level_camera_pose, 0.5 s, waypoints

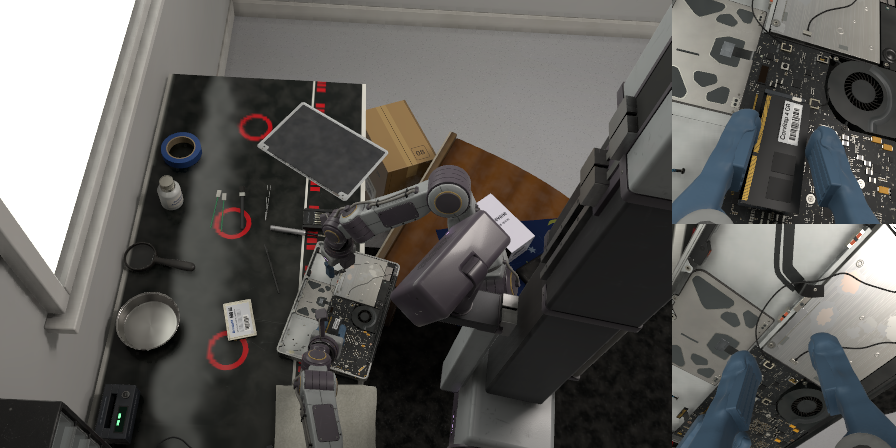R 64 1402 752, 3 100 -4, 79 0 61, 30. L 52 1442 607, 23 61 76, 96 0 -29, 28. Base. Camera 1491, 4 85 53, 100 -4 0
R516850438503600496579500561030 L513861402523561576596500471028 B500500500

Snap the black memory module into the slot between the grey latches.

L513864401522561576596500473023
